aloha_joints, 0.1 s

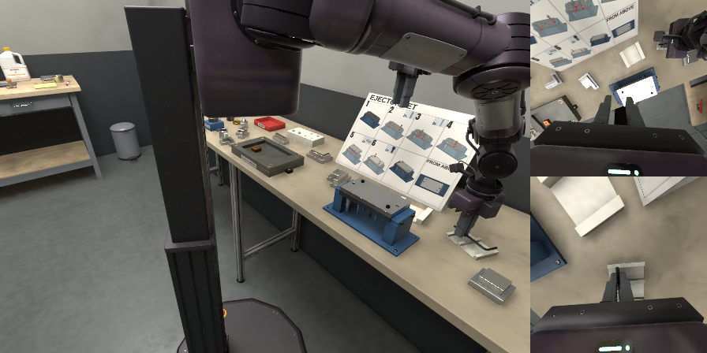R joints 79 4 -127 43 -54 18 -138, 590 -119 32, -1 1 -100, 99 11 0, 5. L joints 122 22 -114 105 -71 25 -11, 454 71 328, 0 0 -100, -2 -100 0, 26. Torso joints 916. Base. Camera -7 -592 510, 13 86 -49, 99 -15 1
[2.131, 0.390, -1.996, 1.835, -1.246, 0.444, -0.186, 0.23, 1.378, 0.077, -2.225, 0.758, -0.940, 0.321, -2.405, 0.04, 0.916, 0.000, 0.000, 0.000]

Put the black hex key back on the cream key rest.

[2.131, 0.390, -1.996, 1.835, -1.246, 0.444, -0.186, 0.23, 1.370, 0.069, -2.229, 0.743, -0.935, 0.324, -2.407, 0.00, 0.916, 0.000, 0.000, 0.000]
